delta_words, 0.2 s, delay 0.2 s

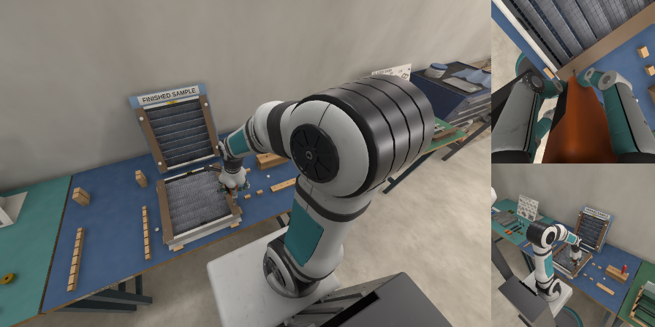R -52 649 404, -4 100 2, 92 3 40, 39, tips 0 -27 146, 29 -17 147, 19 20 144, -7 26 143, -18 3 142. Base. Camera 845, 0 76 64, 100 0 0

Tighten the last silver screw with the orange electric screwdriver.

R right 1 down 4 close 15t500525486i462516475m485475483r511476485l525499483 B500500500
